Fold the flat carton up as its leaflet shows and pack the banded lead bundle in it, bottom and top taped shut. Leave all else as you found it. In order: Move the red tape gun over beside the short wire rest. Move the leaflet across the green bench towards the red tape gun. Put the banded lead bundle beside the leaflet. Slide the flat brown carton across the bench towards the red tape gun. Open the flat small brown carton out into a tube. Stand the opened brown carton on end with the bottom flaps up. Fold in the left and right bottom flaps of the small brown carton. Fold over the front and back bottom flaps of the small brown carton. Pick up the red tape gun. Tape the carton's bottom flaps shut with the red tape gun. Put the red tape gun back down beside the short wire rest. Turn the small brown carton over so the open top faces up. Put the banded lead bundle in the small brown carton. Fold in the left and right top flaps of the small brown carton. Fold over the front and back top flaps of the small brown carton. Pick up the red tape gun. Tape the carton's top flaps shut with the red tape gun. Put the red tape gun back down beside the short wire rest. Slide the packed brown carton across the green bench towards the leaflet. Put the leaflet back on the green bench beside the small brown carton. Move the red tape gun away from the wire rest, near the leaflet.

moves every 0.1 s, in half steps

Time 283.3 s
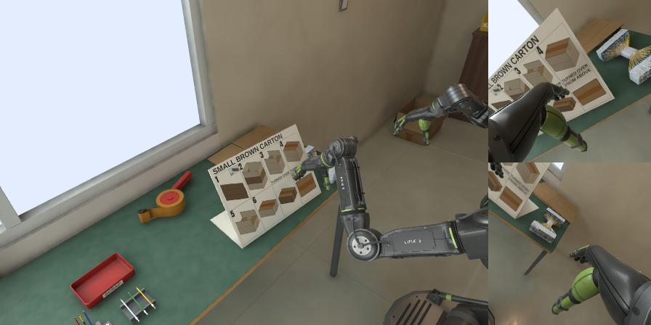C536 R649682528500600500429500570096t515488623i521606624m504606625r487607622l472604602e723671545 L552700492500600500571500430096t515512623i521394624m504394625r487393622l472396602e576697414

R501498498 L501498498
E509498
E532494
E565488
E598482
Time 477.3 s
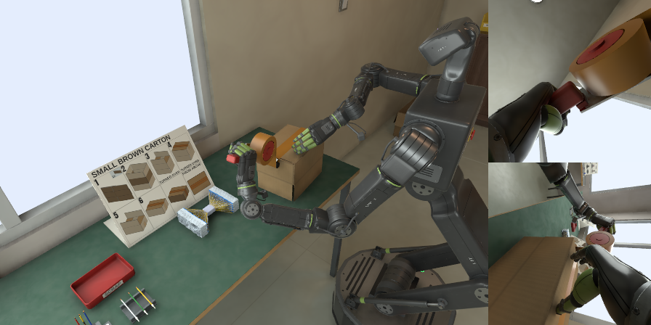C536 R549686530441570540440494420096t508489622i517602625m504602625r488603622l472601604e628646597 L481654489437462568441580490000t504447608i520468576m507465576r491472573l480470574e566707449

L499500506509500488500
L495504506512502483500
L498512507
L502518506
L504522505
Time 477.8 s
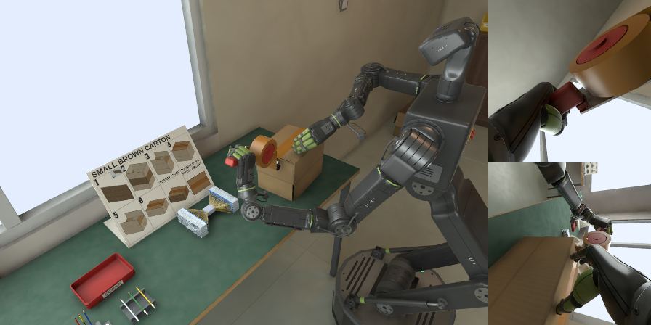C536 R549686530441570540440494420096t508490622i517602625m504602625r488603622l472601604e628646597 L480658490436463568445583494000t504448608i520468576m506465575r491472573l481470574e567707450

L504522505
L504512505
L504502505
hold
hold
L502500509503496490500
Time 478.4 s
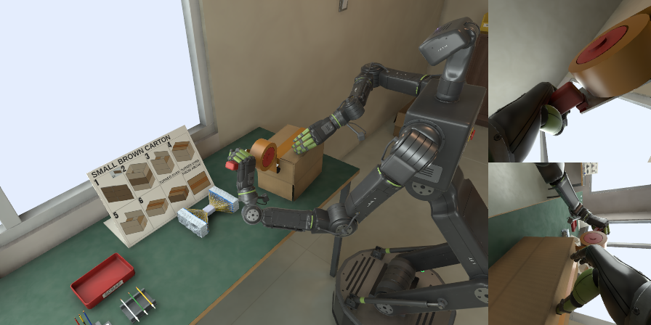C536 R549686530441570540440494420096t508490622i517602625m504602625r488603622l472601604e628646597 L480660490436463568445583494000t504448608i520468576m506465575r491472573l481470574e568708450

L501498512499494488500
L511480524489496499500
L521460534480500510500
L528454539477500516500
L533456540477500516500
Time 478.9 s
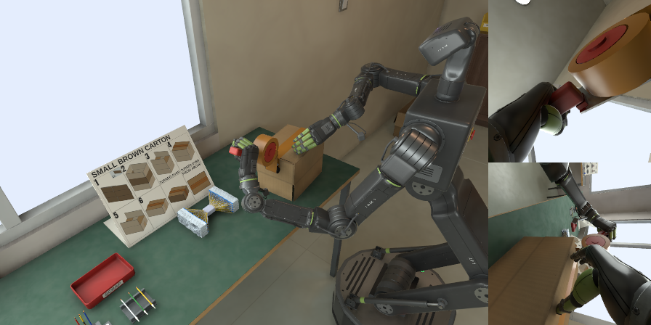C536 R549686530441570540440494420096t508490623i517602625m504602625r488603622l472601604e628646597 L484654497438470573438575478000t504447608i520468576m506465575r491472573l481470575e566707447

L536462543478500514500
L535466541480500513500
L522478526489498509500
L510490510
L504498502502500496500
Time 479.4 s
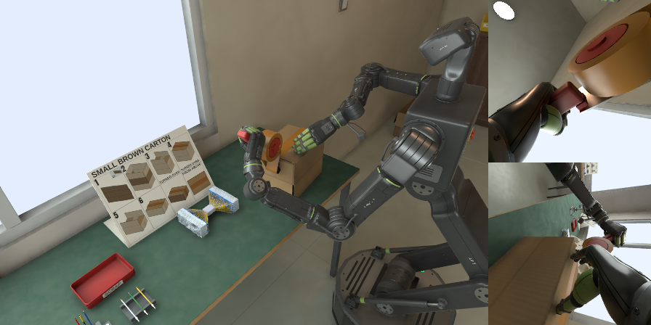C536 R549686530441570540440494420096t508490623i517602625m504602625r488603622l472601604e628646597 L489649504441474576431565468000t504447608i520468576m506465575r491472573l481470575e564706445

hold
hold
R511468507500502497500i502500500l500501500 L499484498494500502500
R521430517500506497500t507501501i502501500m500501500r500501500l500501499 L494472492485500509500
R536418533501514502500t503498500i502503499m500503500r500503500l500502499 L489454486481500515500
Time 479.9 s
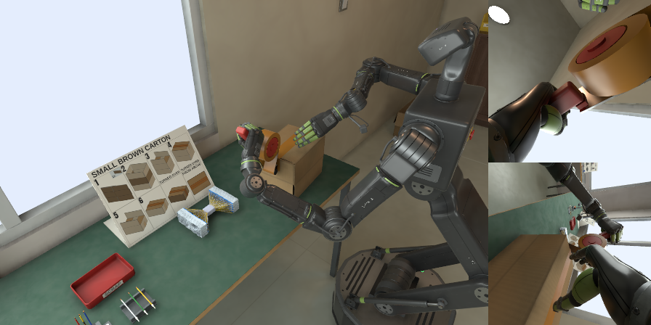C536 R552677533443571542437495422096t515491624i520601626m504603625r488604622l472601604e629641599 L488646503443477579427558464000t504447608i520468576m507465575r491472573l481470574e561703442

R552436551501520502500t501497499i502505498m500504500r500504500l500503498 L489444483479500516500
R560456565501526502500i501504499e550470529 L492428483480500513500
R562468573503528500500e558472529 L492420486481500512500
R562470576504530502500e559478528 L493414488483500511500
R563468575503530500500e562480525 L497414490485500509500
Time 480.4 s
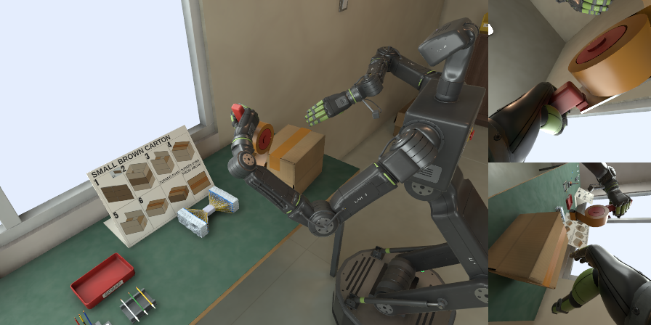C536 R568667552453569556421495440096t516488623i521604625m504606625r488607622l472601604e644633606 L485626499446484582420540455000t504447608i520468576m507465575r491472573l481470574e547689434

R563464575501530502500e567476521 L508410501486500511500
R565470574501530502500 L519420518485500509500
R566470573504530502500 L529426531485500509500
R564470569503530500500 L535434539487500510500
R553474562502526499500 L536448540491500507500
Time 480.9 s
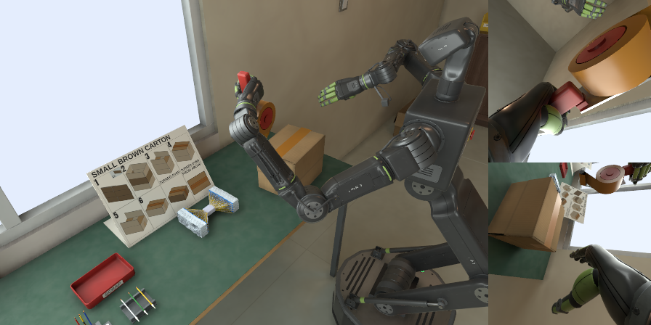C536 R585659572469568567407495463096t516488623i521604625m504606625r488607622l472601604e663629612 L491607506447489584417525451000t504447608i520468576m507465575r491472573l481470574e538673434

R533482543502518499500 L531456534492500506500
L520474520e491478502
hold
L502498499
R502498499
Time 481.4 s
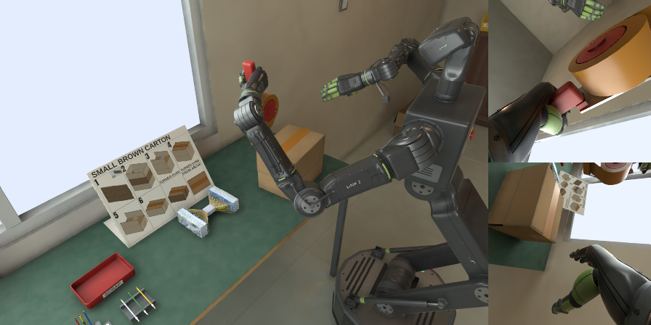C536 R587657576473567569405495468096t516488623i521604625m504606625r488607622l472601604e667628612 L493604510447490585416522450000t504447608i520468576m507465575r491472573l481470574e536668434

L503496500499500498500
hold
R504498502
R504498502 L504496499
R504498502
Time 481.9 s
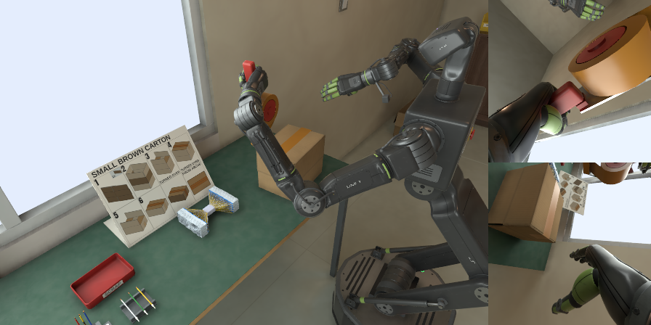C536 R587657576473567569405495468096t516488623i521604625m504606625r488607622l472601604e668628612 L494604510447491585416522450000t504447608i520468576m507465575r491472573l481470574e536668434

hold
hold
hold
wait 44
B500503500
B502513499
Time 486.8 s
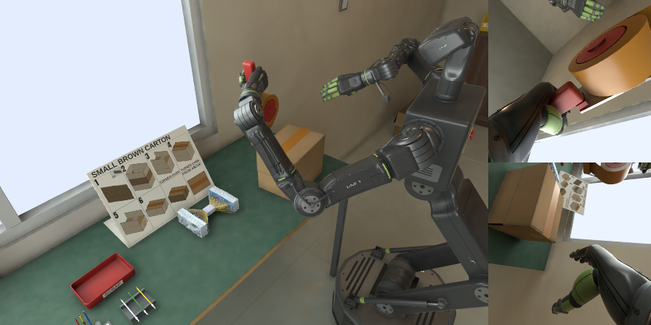C536 R587657576473567569405495468096t516488623i521604625m504606625r488607622l472603603e668628612 L494603510447491585416522450000t504447608i520468576m507465575r491472573l481470574e536668434

B505527498
L494500492499500498500 B508539498
L487502487 B509546498
B509547497
B508543497
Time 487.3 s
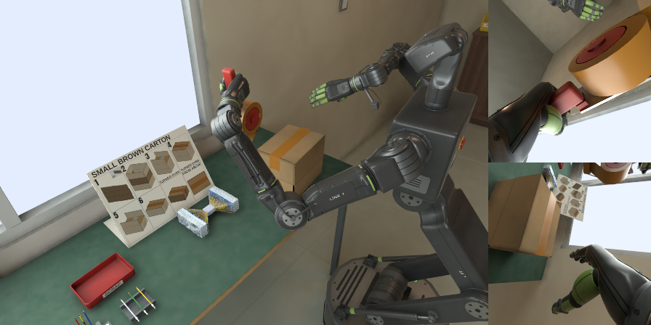C536 R572657562474567569405496468096t516488623i521604625m504606625r488607622l472603603e653628598 L477604497448491585416522451000t504447608i520468576m507465575r491472573l481470574e520668421

B505531498
B502516499
hold
hold
hold
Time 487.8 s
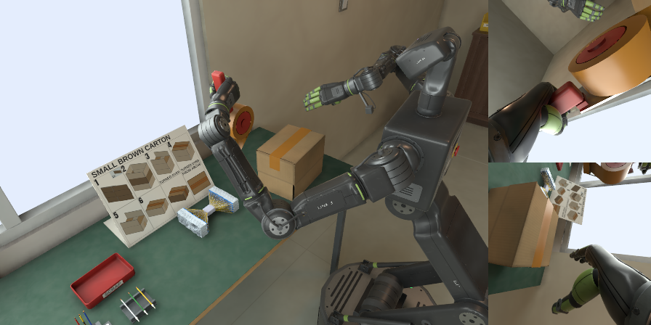C536 R567657557474567569405495469096t516488623i521604625m504606625r488607622l472603603e649628592 L472603492449491585415521451000t504447608i520468576m507465575r491472573l481470574e513668416

hold
hold
hold
hold
hold
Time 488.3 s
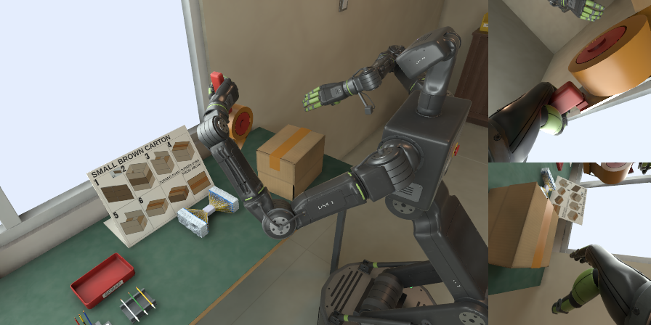C536 R566657557474567569405496469096t516488623i521604625m504606625r488607622l472603603e648628592 L471604492448491585415522451000t504447608i520468576m507465575r491472573l481470574e514668416

hold
hold
hold
R502504499e500508500 L502502499e498506501
R503520500e500522500 L504516499e498520501
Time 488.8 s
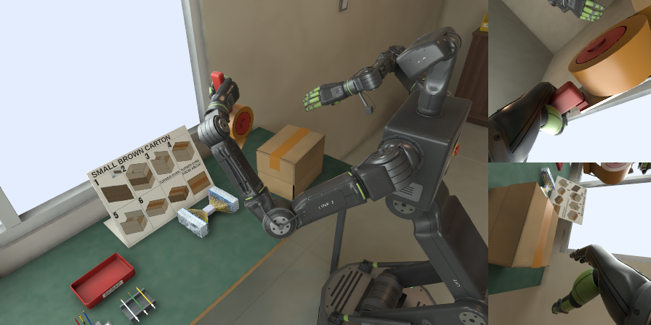C536 R566658557474567569405495469096t516488623i521604625m504606625r488607622l472603603e648628592 L472604492448491585415522451000t504447608i520468576m507465575r491472573l481470574e514669416

R504536499e500538500 L506534501e500536500
R504544499e498546501 L504544499e501546502
R503548500e498548501 L503546500e503548500
R503544500e500544500 L503542500e502542499
R503534500e500538500 L503532500e497534500
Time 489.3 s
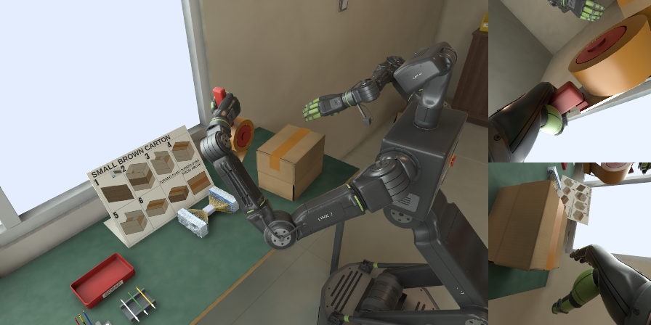C536 R567670557474567569405495469096t516488623i521604625m504606625r488607622l472603603e648640592 L472616492448491585415522451000t504447608i520468576m507465575r491472573l481470574e514680416

R503518500e502526499 L504516499e494522502
L504500499e497506502
Le500498500
hold
hold
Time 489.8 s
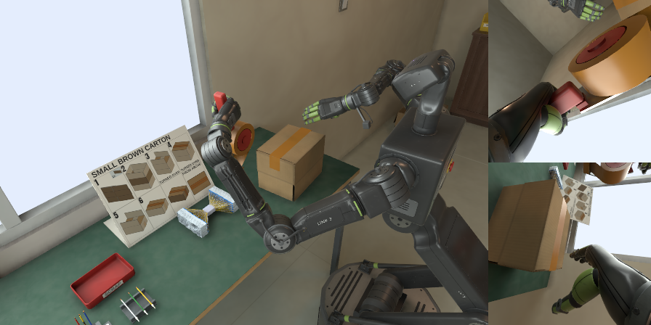C536 R566672557474567569405495469096t516488623i521604625m504606625r488607622l472603603e648643592 L472619492448491585415522451000t504447608i520468576m507465575r491472573l481470574e514683416

hold
hold
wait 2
L523504510496484482500
L541510519494468469500
L554512523494462464500
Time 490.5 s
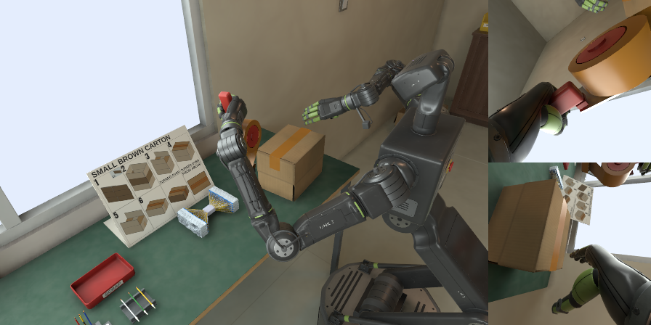C536 R566672557474567569405495469096t516488623i521604625m504606625r488607622l472603603e648643592 L475621494438499579425529441000t504447608i520468576m506465575r491472573l481470574e515685410

L555510521494462464500
L553510522494464464500
L549510523496464463500e489482512
L547510524496462463500
L546510525496462463500
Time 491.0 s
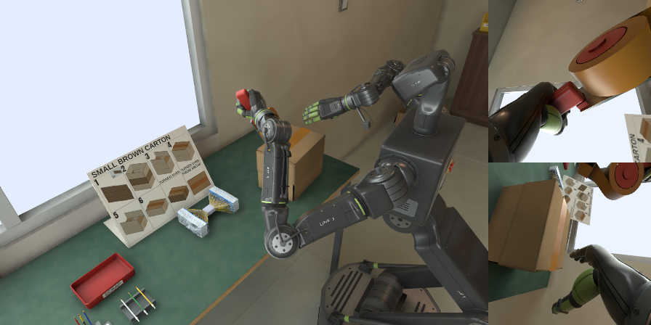C536 R566672557474567569405495469096t516488623i521604625m504606625r488607622l472603603e648643592 L488626500418529550466545417000t504447608i520468576m506465576r491472573l481470574e514680407

L546508522496462463500
L546508520497460461500
L546506520497460461500
L543508519496462463500
L540512515496460463500
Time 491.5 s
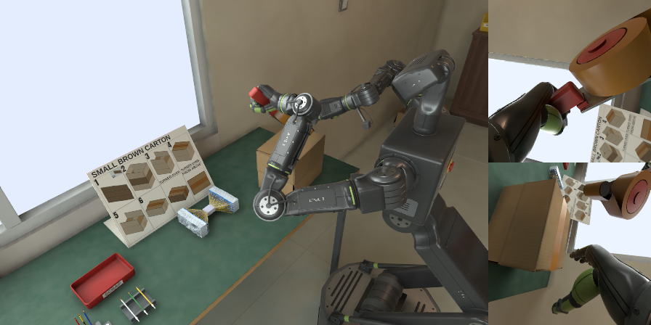C536 R567672557474567569405495469096t516488623i521604625m504606625r488607622l472603603e648643592 L500631505420557518513546412000t504447608i520468576m506465576r491472573l481470574e509669431

L531518506497460464500e502452573
L521522494500458467500e499446534
Re499500498 L509526480500458472500e493418475
L495532461504456476500e493398427
L480538442507452477500e502404412
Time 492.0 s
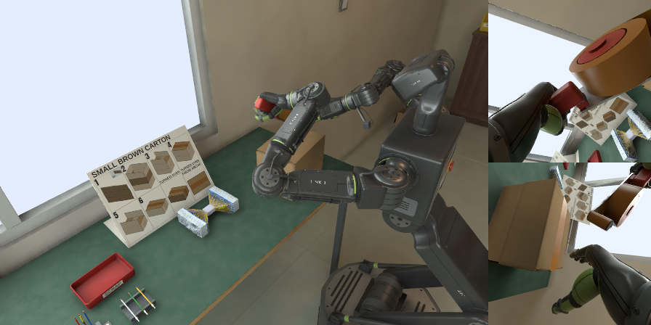C536 R567672557474567569405495469096t516488623i521604625m504606625r488607622l472603603e648643592 L502640499435575489556538427000t504447608i520468576m506465576r491473573l481471574e508649433

L467540429509452480500e509426411
L462542423510452484500e513448416
L459544420511456488500e513472420
L458544418512458493500e514488428
L455542418511460494500e513500433
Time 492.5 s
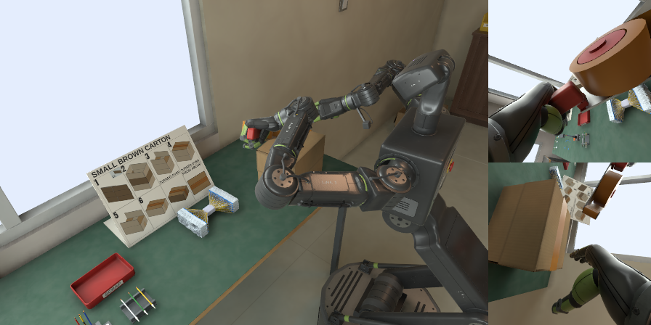C536 R567672557474567569405495469096t516488623i521604625m504606625r488607622l472603603e648643592 L492653476451582471584536460000t504447608i520468576m506465576r491473573l481471574e512637411

L450540417509462495500e514508438
L447540417508462497500e514516440
L445540418509462498500e512528444
L448540419510462497500e513530452
L453542418510460497500e514526456
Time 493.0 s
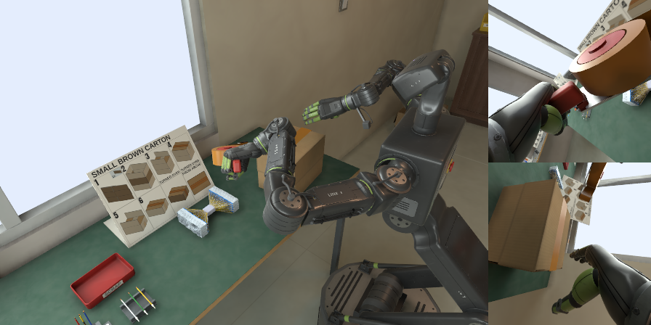C536 R566672557474567569405495469096t516488623i521604625m504606625r488607622l472603603e648643592 L477666453466586461594535495000t504447608i520468576m506465576r491473573l480471574e516642396

L454540419509462498500e515524458
L454540419509462498500e514526463
L453540418509462498500e515522465
L451542416509462498500e515520468
L450540417510462500500e513516474
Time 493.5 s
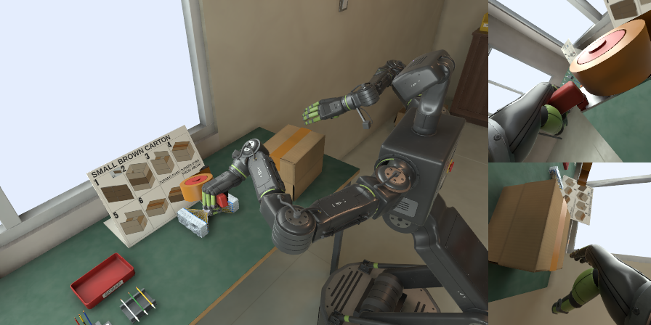C536 R566672557474567569405495469096t516488623i521604625m504606625r488607622l472603603e648643592 L464679430484589457590531531000t504447608i520468576m506465576r491473573l480471574e519648387

L449538420508462501500
L452542423508464501500
L454550426508466501500
L460564437508472501500
L466578453507480502500
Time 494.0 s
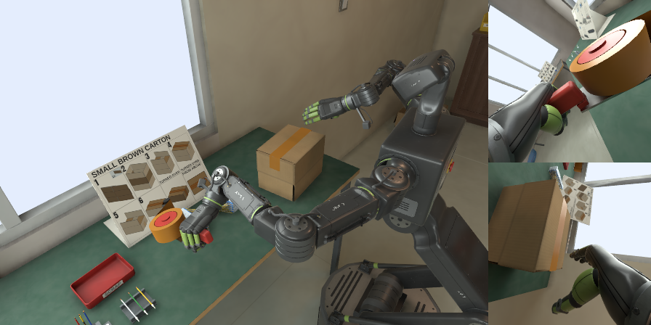C536 R566672557474567569405495469096t516488623i521604625m504606625r488607622l472603603e648643592 L452695410498591459576528559000t504447608i520468576m506465576r491473573l480471574e520652385

L470590472504488502500
L477592490e490518513
L487576500505500503500e493512511
L497556505507502502500
L502546506
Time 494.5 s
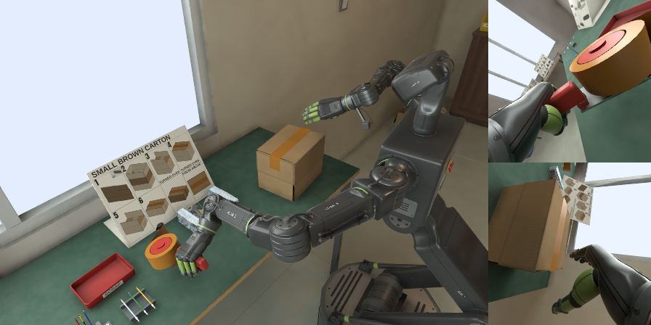C536 R566672557474567569405495469096t516488623i521604625m504606625r488607622l472603603e648643592 L447716407501592460574526562000t504447608i520468576m506465576r491473573l480471574e518657388

L502544506506500501500
L501544504
L502544503504500502500
L504534502504500502500
L504520502
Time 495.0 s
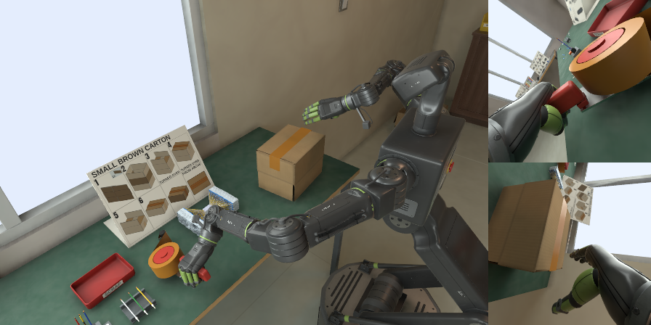C536 R566672557474567569405495469096t516488623i521604625m504606625r488607622l472603603e648643592 L447728408501593463574524563000t504447608i520468576m506465576r491473573l481471574e517661391

L504510499
hold
hold
hold
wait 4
L503498500496500501500t506486492m499502498r500500497l502501497
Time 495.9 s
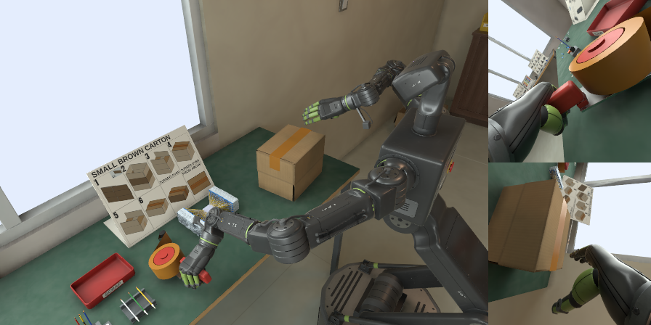C536 R566672557474567569405495469096t516488623i521604625m504606625r488607622l472603603e648643592 L447730408500594465573524564000t504447608i520468576m506465576r491473573l481471574e517661391

Lt502495498m500501500r500500499l501500499
Lt500501500i500499500m500499500r500499500l499500500
Lt499502501i500498502m500498501r499498501l499499501
Lt499503501i500497503m499497502r499497502l498498502
Lt501522510i501484532m498478532r497477531l495475528
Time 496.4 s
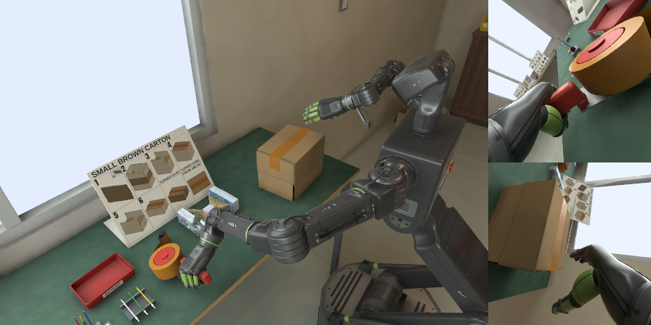C536 R566672557474567569405495469096t516488623i521604625m504606625r488607622l472603603e648643592 L448730408500593464573525564000t503453611i520466579m506464579r491471576l478469578e517662391

Lt507537513i502464544m498462543r496452543l494454534
Lt511544511i501459538m499458538r496447538l493441524
L501496502500500500500t508529505i500468517m499475516r499471516l496464506
Lt507512501i500485504m500487505r500487504l500487499
Lt506506501i500493502m500495503l501501500
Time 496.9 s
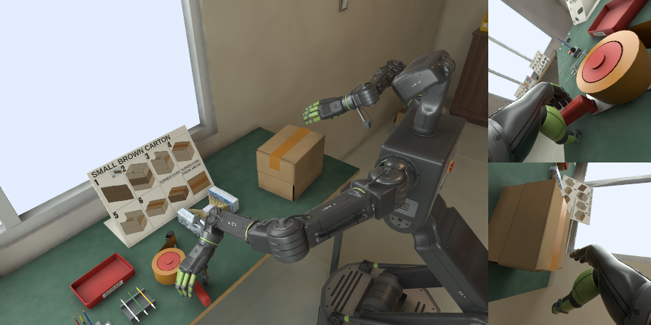C536 R567672557474567569405495469096t516488623i521604625m504606625r488607622l472603603e648643592 L447729408500593463573525563057t512493624i521422624m504421623r487420621l472413609e517662391

Lt507505500i500495501m500496502r500496501
Lt507504500m500498501
Lt508504500
Li500499500r500499500
hold
Lt507502500
hold
Lt507501500m500499500
hold
Lt507501501
Lt507500501
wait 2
Lt507500500
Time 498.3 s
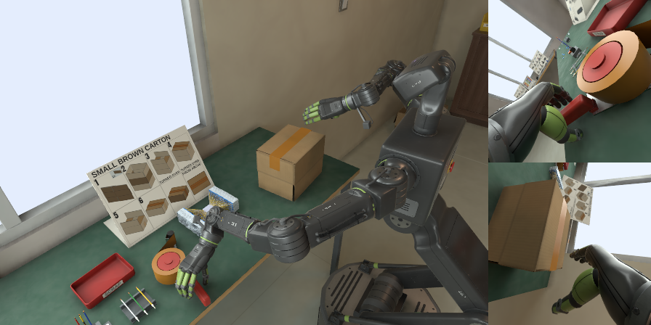C536 R567672557474567569405495469096t516488623i521604625m504606625r488607622l472603603e648643592 L448729408501593464574524563060t515492625i521418625m504417625r487417621l472414609e517661391

hold
Rt500504502i500497501m500498500r500497500l500498501 L500502500t507499500
Rt499509502i500495501m500490500r500489500l500496502 L500472500
Rm500490500l500496502 L499426498
R506496508493496501500i500498500m500495500r500496500l500498501 L500394497517504505500t498497500e524466453
R515492519484490500500t500502500m500498500r500498500 L505386496541512506500t495497500e544468424
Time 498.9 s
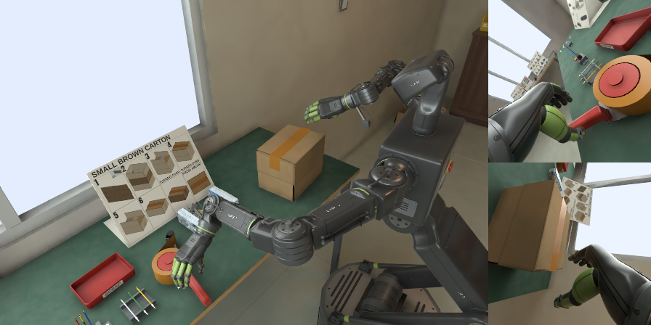C536 R567672558473570566406494467084t515497625i521595627m504597625r488598622l473596606e650643592 L447713408498596472575520563059t520491625i521418625m504417625r487417621l472414609e519657386

R520490522479484499500r500499500 L509388495553518506500t494498500e561480419
R517492522476484499500i500508498 L512392496555522508500e563492425
R513492526474484500500t500508501i500504499m500498500 L517402509546534510500
R511492527474484500500t500500499i500503499m500499500 L526420530530548512500
R512492528476484499500t500499499i500499499 L534436547516556513500
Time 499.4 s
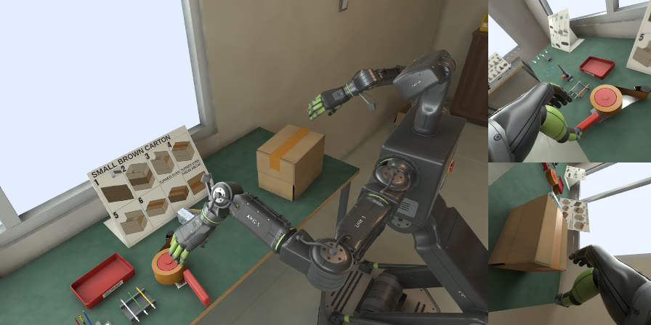C536 R570671563465583544412487455082t515501625i521599626m504595625r488596622l473596606e670648591 L451688413489598514592505540057t515489625i521417625m504417625r487417621l472414609e535655367

R512494528476484499500t500496499i500498499 L539448553508560514500
R512494528476486499500t500498500i500497499 L541454555505562516500
R514492527477486500500 L542456553505562516500e534512478
R513494526477484500500 L544460552505562516500e528514483
R513494526474484500500 L542460553505562516500e520510487
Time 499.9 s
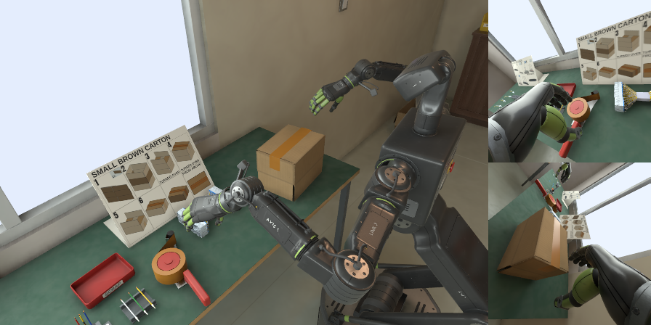C536 R573669570461590520419477447083t515498624i521595625m504595625r488596622l473596606e680651589 L462676428485595526597519484057t515489625i521417625m504417625r487417621l472414609e545658360

R511494527474484500500 L539462553507562515500e512508493
R511496527476484499500 L537466553507562512500
R511496527478484497500 L535470551509562511500
R511494527476486499500 L535474554512562511500
R511494527476486499500 L534478555512562508500
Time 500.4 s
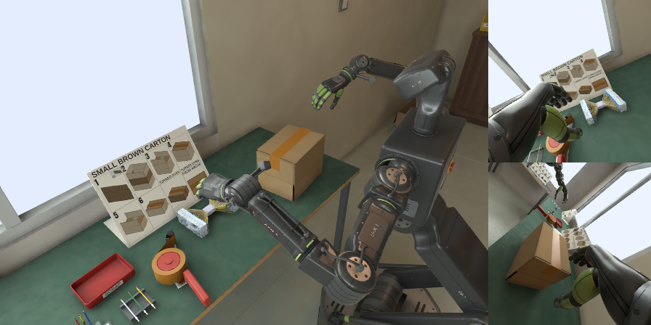C536 R576668576461592493426465442083t515498624i521595625m504595625r488596622l473596606e682654588 L473668443493591540569534436057t515489625i521417625m504417625r487417621l472414609e545658360

R511494527476484499500 L532482554513564507500
R510496525476484499500 L534488552515564503500
R510496525476484499500 L535492554517562502500
R510496525477484500500 L535498554517562502500
R510496525477484500500 L534500552516562500500
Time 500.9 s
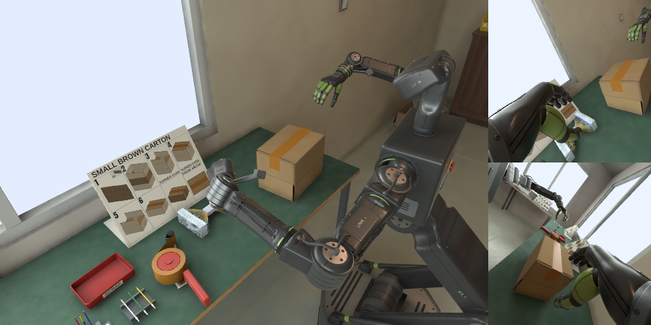C536 R579667582465588467435452441083t515498624i521595625m504595625r488596622l473596606e677656590 L482665458516585550523546414057t515489625i521417625m504417625r487417621l472414609e535655367

R510494525478484497500 L535498554517562499500
R510496525478484497500 L536498555519562498500e443478566
R510496525476486499500 L536500555517562499500e440482576
R511498524478486497500 L535498554516560500500e441508583
R512498521480486498500e464520506 L533500551514556499500e446526586
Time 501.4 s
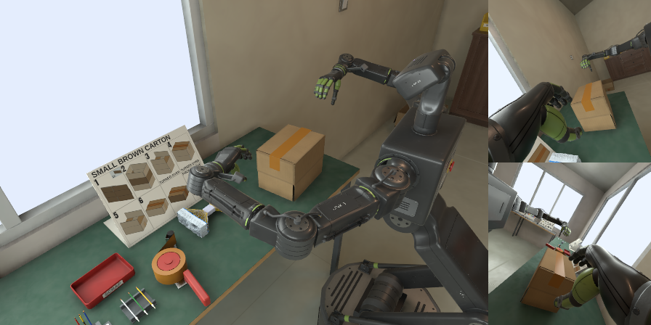C536 R581666588472579445442441444083t515498624i521595625m504595625r488596622l473596606e668658592 L492665472545577545475559424057t515489625i521417625m504417625r487417621l472414609e520652386

R509496518482488499500e463526504 L528500544513548497500e459528584
R507496512487492500500e470522504 L522498531510532500500e472522558
R505496503494496499500e486508501 L513498513504514499500e487510526
hold
R502496496 L502496496
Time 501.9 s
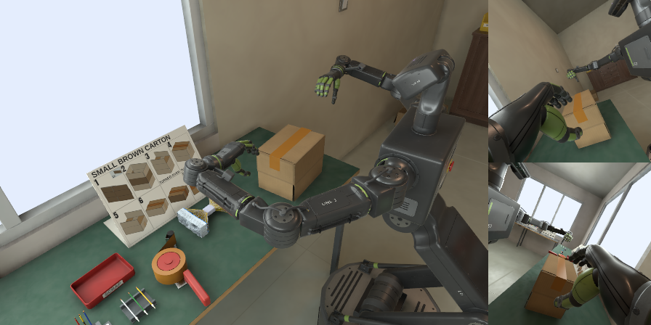C536 R583665590476574437445436446083t515498624i521595625m504595625r488596622l473596606e663662593 L496665478554574539461564434057t515489625i521417625m504417625r487417621l472414609e514656398

Lt500501500i500498500m500499500r500498500l500499500
R497526492494502502500 L507524512503498495500t500513500i500487500m500487500r500487500l500489497
R492568483484504505500e511556491 L518564529509498485500i500487500e502556503
R490596477478506507500e510584484 L527590537512498480500e503584508
R487600477476508509500e507590479 L530596540514496479500e510590513
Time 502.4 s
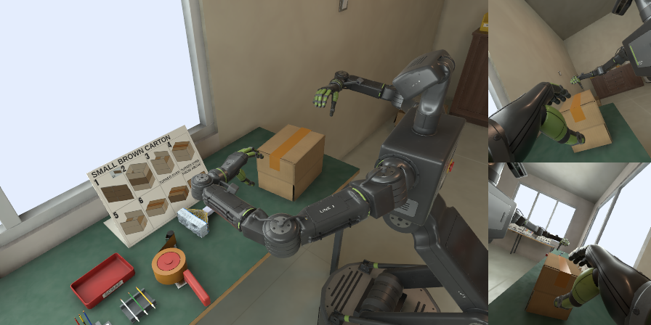C536 R580680586471565430446428456083t515498624i521595625m504595625r488596622l473596606e665672591 L500679484561565545469572438082t515502625i521405625m504404625r487404621l472404606e514666399

R486600476476508511500e499592473 L532596541514496479500e514588517
R484600474476508511500e490596465 L532600541514496479500e517590525
R479598471476506511500e479600458 L534600542517494479500e522592531
R475592466476506514500e470600450 L533596545519494479500e528594539
R470584455476506514500e464600439 L540588547519494479500e538596544
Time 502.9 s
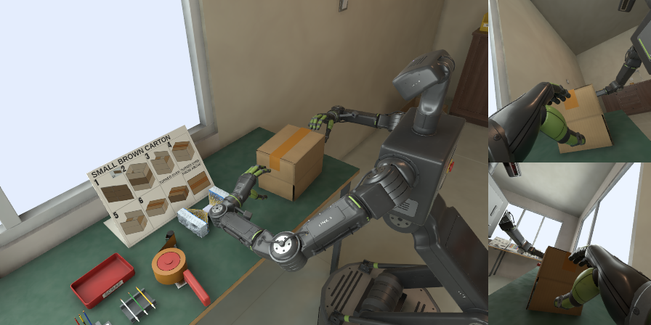C536 R575704579460545420452416476083t515498624i521595625m504595625r488596622l473596606e661698581 L508703495569546556486584448083t515503625i521404625m504404625r487404621l472404606e519691406

R462570446480506513500e459590433 L547572550518494484500e546594545
R463548447487506510500e463570440 L545548544513496490500e545576538
R473518463e475540461 L532516531506498495500e530544525
R482500474e484520480 L523500523e517524515
R485494478 L519498521e512516511
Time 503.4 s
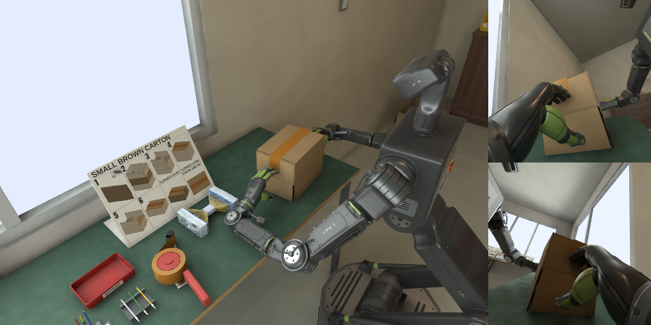C536 R566714568454534418458410487083t515498624i521595625m504595625r488596622l473596606e654714568 L517713506571534562495590456083t515503625i521404625m504404625r487404621l472404606e529708414

R490496485 L514498514e507510509
R494500487m500503500 Lm499498501
Ri501503500 Lm499497501
Rm500505500 L512502508i500498500m499496501
Rm499506501
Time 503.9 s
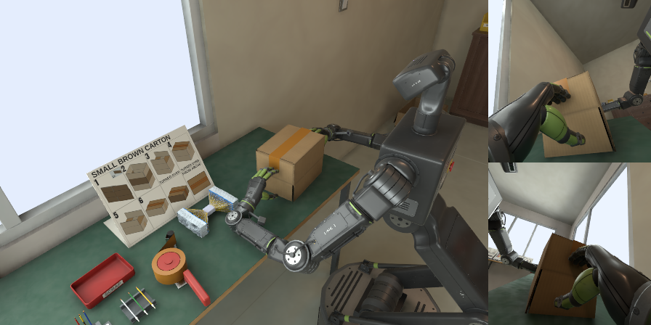C536 R566713567453533418458410488081t515498624i521594625m505593625r488596622l473596606e654715567 L518713507571532563497590457082t515503625i521406625m504407625r487404621l472404606e530709415

R493478485501496494500i501504500 L515480509493502501500i500497500m499495502e500500497
R492444483497496490500m499507501 L517448509489502496500e504502492
R495438481492498483500i501505500 L521442507484504487500m500493502e507506492
R500458477484498474500m499508500 L522460505478504479500i501495499m500492501e513512494
R501478476480496468500i501505499m499509500e518506494 L524476504473504476500i501494499m500490501e518516496
